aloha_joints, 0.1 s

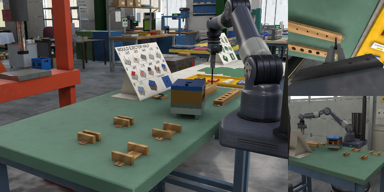R joints 54 57 39 0 84 -84, 429 -501 1000, 0 0 -100, 50 -86 0, 12. Torso joints 513. Base. Camera -176 1190 1252, 52 -82 -23, -85 -53 -1
[0.936, 1.001, 0.678, -0.001, 1.462, -1.462, 0.11, 0.513, 0.000, 0.000, 0.000]

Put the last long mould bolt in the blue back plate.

[0.936, 0.983, 0.613, -0.001, 1.546, -1.462, 0.00, 0.513, 0.000, 0.000, 0.000]
